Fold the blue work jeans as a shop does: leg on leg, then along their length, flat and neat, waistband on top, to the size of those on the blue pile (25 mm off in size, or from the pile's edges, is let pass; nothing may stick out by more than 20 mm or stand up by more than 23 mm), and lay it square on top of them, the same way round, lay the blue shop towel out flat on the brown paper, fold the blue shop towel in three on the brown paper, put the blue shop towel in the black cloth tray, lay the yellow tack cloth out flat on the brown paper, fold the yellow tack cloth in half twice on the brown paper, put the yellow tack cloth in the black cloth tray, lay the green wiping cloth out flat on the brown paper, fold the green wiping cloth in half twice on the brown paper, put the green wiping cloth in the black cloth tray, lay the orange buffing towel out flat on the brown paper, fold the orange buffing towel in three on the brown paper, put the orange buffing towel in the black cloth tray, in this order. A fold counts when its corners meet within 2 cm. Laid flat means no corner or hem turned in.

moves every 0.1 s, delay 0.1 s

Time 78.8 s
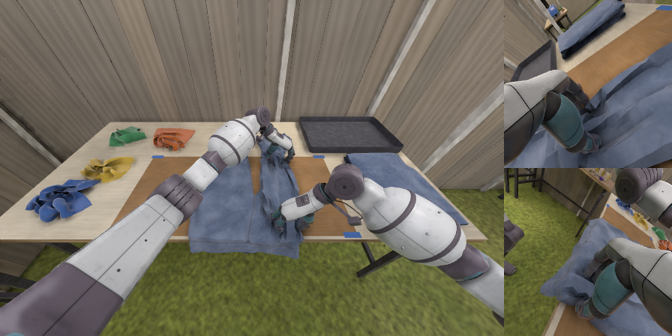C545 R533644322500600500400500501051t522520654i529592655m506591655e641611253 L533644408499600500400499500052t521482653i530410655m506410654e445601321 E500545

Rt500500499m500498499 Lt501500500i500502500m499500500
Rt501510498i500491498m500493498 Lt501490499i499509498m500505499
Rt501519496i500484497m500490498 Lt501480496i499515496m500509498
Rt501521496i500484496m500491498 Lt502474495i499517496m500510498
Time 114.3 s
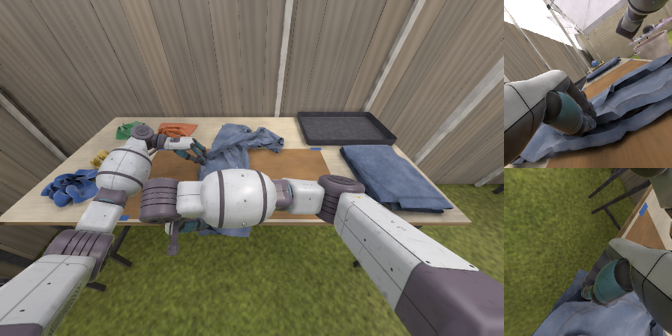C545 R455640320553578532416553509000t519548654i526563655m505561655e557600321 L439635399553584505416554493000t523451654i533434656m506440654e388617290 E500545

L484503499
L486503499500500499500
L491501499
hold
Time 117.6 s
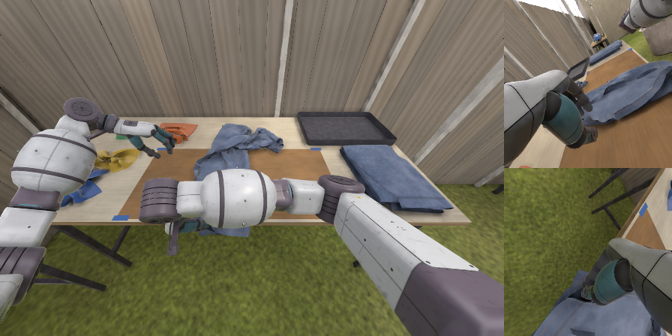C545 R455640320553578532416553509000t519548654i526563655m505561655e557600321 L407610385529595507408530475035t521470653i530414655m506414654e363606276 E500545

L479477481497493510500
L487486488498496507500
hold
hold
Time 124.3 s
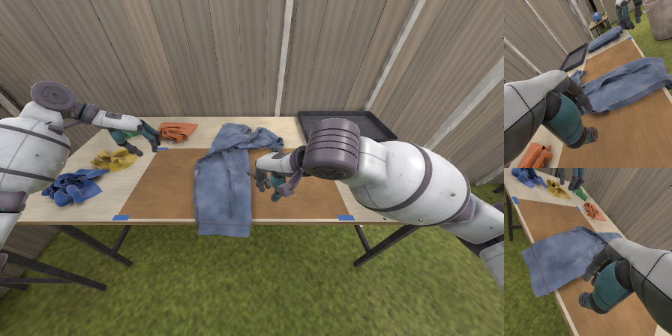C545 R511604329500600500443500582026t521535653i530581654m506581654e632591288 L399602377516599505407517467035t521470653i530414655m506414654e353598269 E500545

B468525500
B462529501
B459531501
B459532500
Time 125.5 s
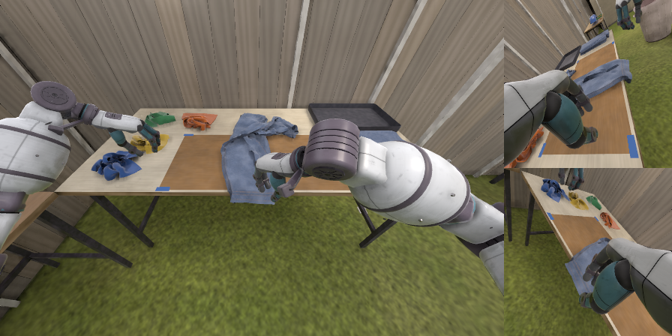C545 R511603329500600500443500582026t521535653i530581654m506581654e632591289 L399602378516599506407517467035t521470653i530414655m506414654e353598269 E500545

hold
hold
hold
hold
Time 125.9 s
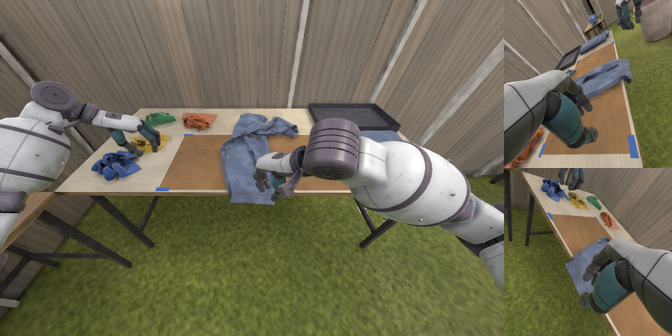C545 R511603330500600500443500582026t521535653i530581654m506581654e632591289 L399602378516599506407517467035t521470653i530414655m506414654e354598270 E500545

hold
hold
hold
R500495500e497501499 L500494500e501497500
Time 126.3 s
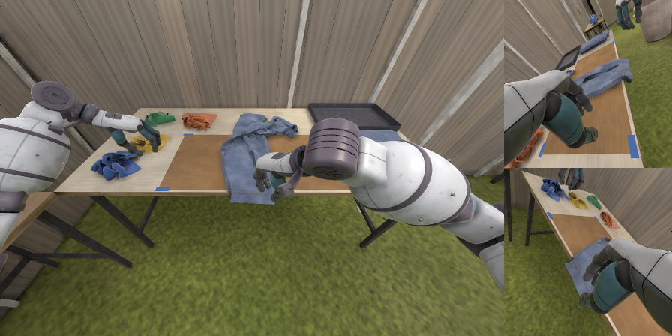C545 R511603329500600500443500582026t521535653i530581654m506581654e632591289 L399602378516599506407517467035t521470653i530414655m506414654e354598269 E500545

R500487501501500500500e495498497 L500486501501500500500e502490501
R500480501e494491495 L500478501e503482501
R500474500e494485495 L500474499e504478501
R500470499501500500500e494481497 L500469499e504475501
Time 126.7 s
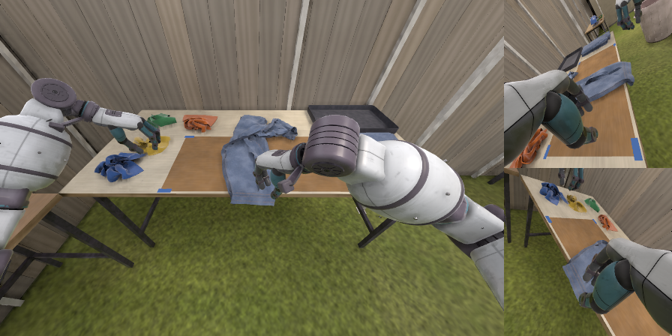C545 R511602332500600501443499582026t521535653i530581654m506581654e630595290 L399600380516598507407518467035t521470653i530414655m506414654e354600272 E500545

R500473500e495481496 L500472500501500500500e503475501
R500478500e497480494 L500477501e503477499
R500480500e498480493 L500479500e504477499
R500479500e498479492 L500478500e505477499
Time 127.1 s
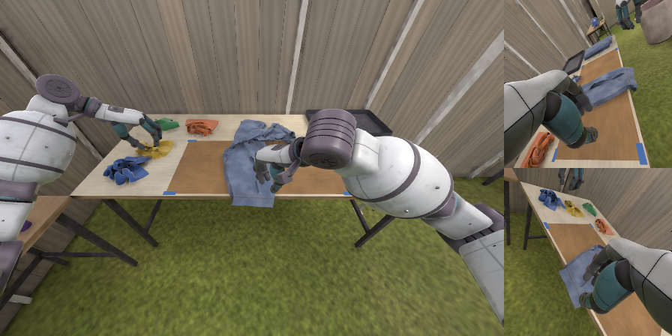C545 R511602337500600502443499582026t521535653i530581654m506581654e629598293 L399599385516598508407518467035t521470653i530414655m506414654e356600277 E500545

R500479500e498478491 L500479500e505476498
R500479500501500500500e498478490 L500479500e506476498
R500481500e498478489 L500480500e506477497
R500484499500500500500e498479488 L500484499e507478497
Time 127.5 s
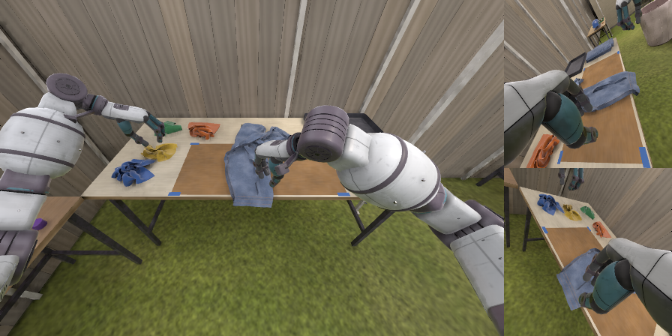C545 R511603344500600503443498582026t521535653i530581654m506581654e628599296 L399600392517598508407518467035t521470653i530414655m506414654e358601284 E500545

R500486499499500500500e498481486 L500487499e508479496
R500489500499500500500e497483484 L500492500499500500500e510480496
R500497500499500500500e497490484 L500500500498500501500e510486497
R500505499498500500500 L500508499
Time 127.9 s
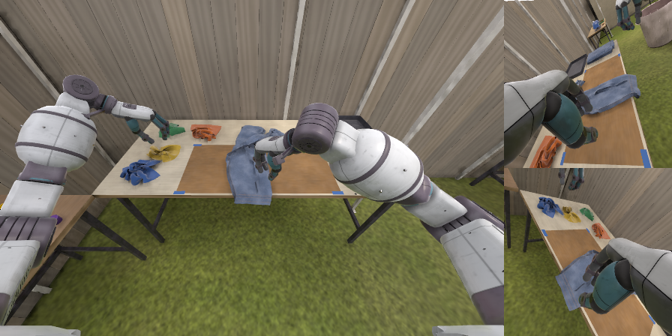C545 R511607354500600501443499582026t521535653i530581654m506581654e627601301 L399605403517598507407518467035t521470653i530414655m506414654e362601293 E500545

R500506500 L501508500
L500501501500500500500
hold
hold
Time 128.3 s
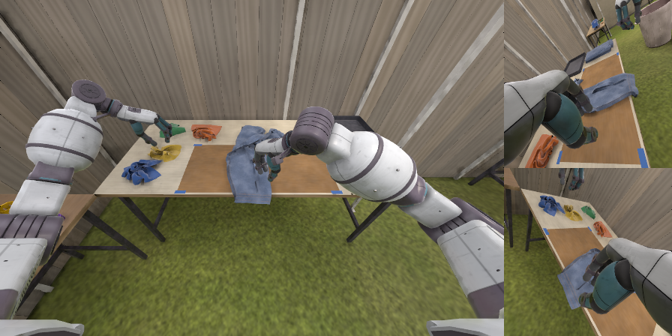C545 R511610355500600499443500582026t521535653i530581654m506581654e626602299 L399609403516599506407517467035t521470653i530414655m506414654e363602293 E500545

R509514501505498504500t500497500i500503500m500503500 L511513490502498495500t500503500i500497500m500497500
R518528504510496509500t500494500i500506500m500506500 L523528483505497490500t500506500i500494500m500494500
R522535502511495510500t500490500i500509500m500509500 L529536479505497488500t500510500i500491500m500491500
R522531503513495511500t500489500i500511500m500511500 L529532479506497488500t500511500i500489500m500489500
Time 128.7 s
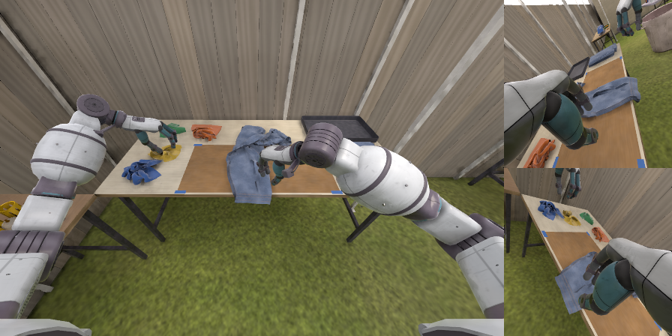C545 R515619356492599508440489579033t521531653i530585654m506585654e633604290 L406618399525596510410527465043t521473653i530410655m506410654e364609286 E500545

R522533504512495511500t500488500i500511500m500511500 L527535480506496488500t500512500i500489500m500489500
R521536505512495510500t500488500i500511500m500511500 L527538480505496488500t500512500i500489500m500489500
R521536506512494510500t500488500i500511500m500511500 L527536480505497488500t500512500i500489500m500489500
R521536505512494511500t500488500i500511500m500511500 L528536480505497488500t500512500i500489500m500489500
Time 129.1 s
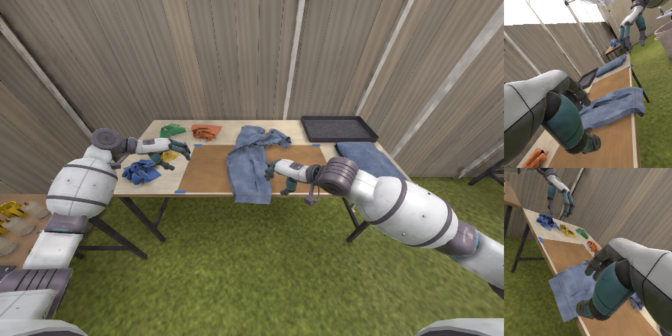C545 R524633359477594524437467570061t521517653i530598654m506599654e646605267 L418632391540589520419545463070t521487653i530397655m506397654e368626270 E500545

R522535505512495511500t500489500i500512500m500511500 L529536480505497487500i500492500m500492500
R521536505512495511500t500491500i500509500m500509500 L528537480506497488500
R518538505512496511500 L526538480506497488500
R515540505511497512500 L524539482506497488500
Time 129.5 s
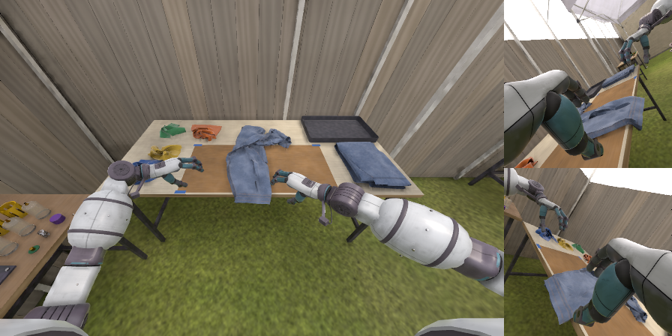C545 R532648362460584537439445557087t521505653i530612654m506611654e653601253 L431647382555578529430562464090t521497653i530387655m506387654e379642254 E500545

R511541504511497513500 L523541484507497487500
R510541505511497514500 L523541485508496487500
R508543504511496514500 L523543485508496488500
R507543503511496513500 L523542486508497488500
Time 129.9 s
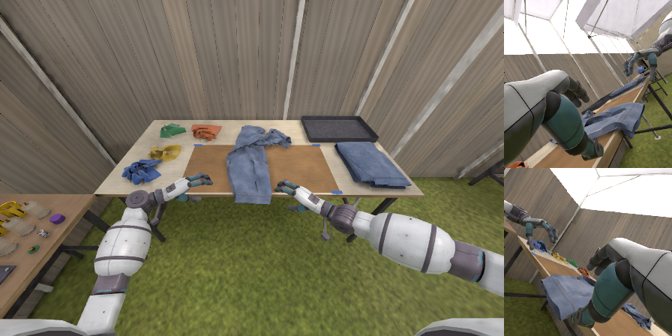C545 R536665364443567548449425543090t521503653i530613654m506613654e654598256 L442665375567563540446578469090t521498653i530387655m506387654e398654240 E500545

R506543503510497513500 L523542486507497487500
R505544503510497513500 L522542486507497487500e537511490
R505544504511497513500 L523542485508497488500e519505492
R504540504510497512500 L521539487507497489500e507502495
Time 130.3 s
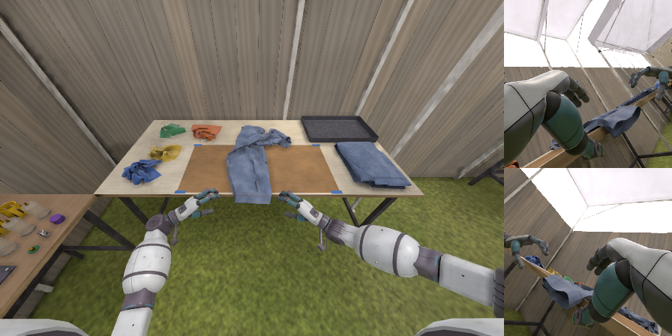C545 R538682365428545553464411527090t521503653i530613654m506613654e644611262 L451682369575543550464590477090t521498653i530387655m506387654e417661233 E500545

R502525502506498508500 L513524492504498493500e502500499
R500510500
R500499501
hold
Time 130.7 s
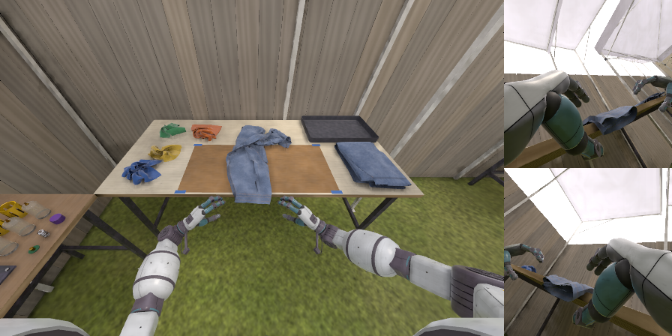C545 R539690366423533555473406518090t521503653i530613654m506613654e633622267 L457690367577533554473594481090t521498653i530387655m506387654e419662232 E500545

hold
hold
R500499502 L500500501
R500499502 L500500501
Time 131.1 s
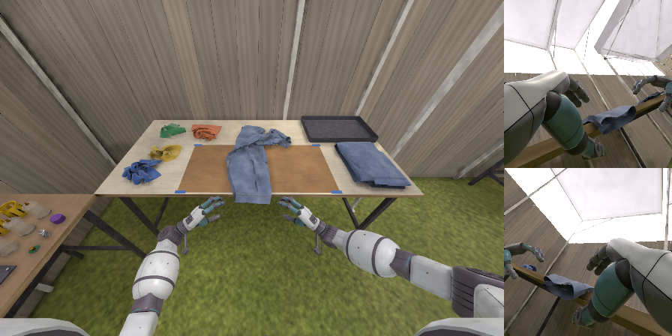C545 R539691366423534555472406519090t521503653i530613654m506613654e633622266 L456690366577534554472594481090t521498653i530387655m506387654e419662232 E500545

hold
hold
hold
R491500504 L510501505
R481501509 L520501509
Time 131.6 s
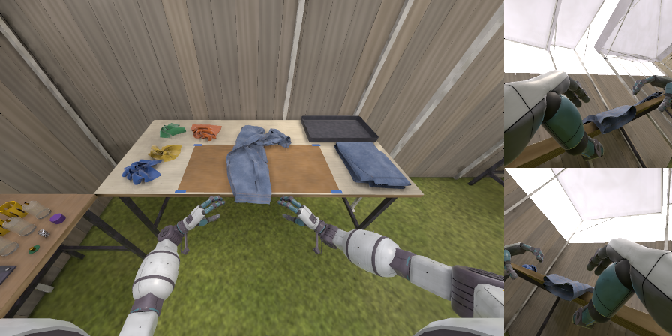C545 R539690367423534555472406519090t521503653i530613654m506613654e633622267 L456690367577534554472594481090t521498653i530387655m506387654e419662233 E500545

R477502511 L525501511
R479502510 L525502510
R479501509e489505510 L525501510e510502507
R478501510 L525500510e502500508
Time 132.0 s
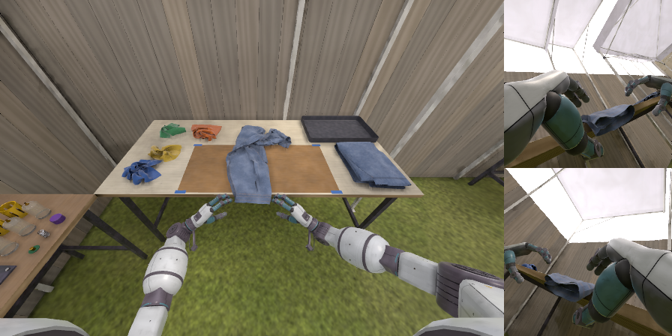C545 R530691371423534554472406519090t521503653i530613654m506613654e628626270 L466691371577534554472594481090t521498653i530387655m506387654e425663236 E500545

R478501511 L524501510e498499509
R480501512 L522501511
R484501517 L517502516
R488499522 L513500522
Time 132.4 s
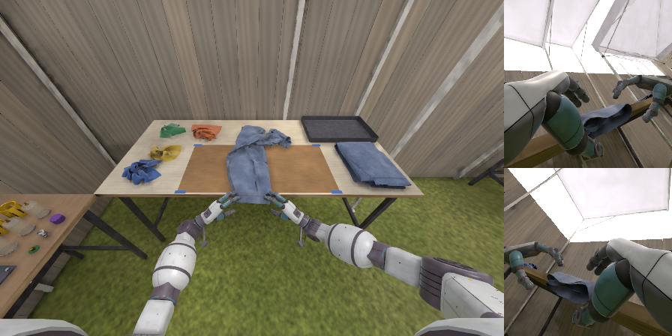C545 R521692375423534554472406519090t521503653i530613654m506613654e622628274 L477692375577534554472594480090t521498653i530387655m506387654e426663240 E500545

R489499524 L511500525
R489501524 L511500525
R488500524 L511499524e504496524
R490499522 L510499522
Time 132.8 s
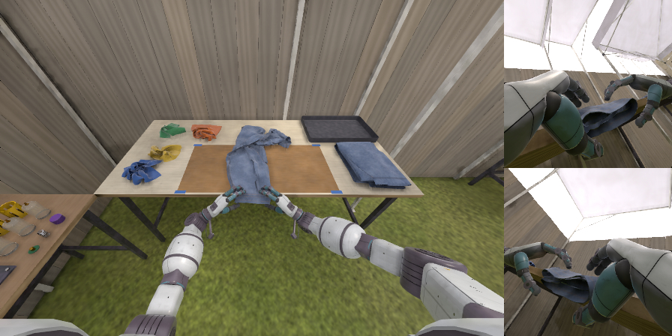C545 R516692385423533554472406519090t521503653i530613654m506613654e614630281 L482692385577534554472594481090t521498653i530387655m506387654e431661251 E500545

R494500513 L505500513
R498499504 L502499504
hold
hold
